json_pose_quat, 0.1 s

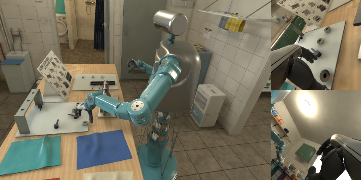R 332 -189 204, 40 84 -37, 16 33 93, 22, tips 17 21 106, 17 72 108, 6 44 74. L 501 314 58, 0 0 -100, -94 35 0, 86, tips 15 3 125, 23 -98 126, 6 -99 125. Base. Camera 143 1079 740, 7 -87 -49, -99 -13 8
{"right": {"position": [0.332, -0.189, 0.204], "rotation": [0.125, 0.186, 0.807, 0.546], "gripper": 0.022, "thumb": [0.017, 0.021, 0.106], "index": [0.017, 0.072, 0.108], "middle": [0.006, 0.044, 0.074]}, "left": {"position": [0.501, 0.314, 0.058], "rotation": [0.001, 0.568, -0.823, 0.002], "gripper": 0.086, "thumb": [0.015, 0.003, 0.125], "index": [0.023, -0.098, 0.126], "middle": [0.006, -0.099, 0.125]}, "base": [0.000, 0.000, 0.000]}

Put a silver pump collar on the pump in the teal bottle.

{"right": {"index": [0.017, 0.073, 0.108]}, "left": {"position": [0.501, 0.313, 0.048], "rotation": [0.002, 0.568, -0.823, -0.002], "gripper": 0.067, "thumb": [0.015, -0.008, 0.125], "index": [0.024, -0.087, 0.126], "middle": [0.006, -0.087, 0.125]}}
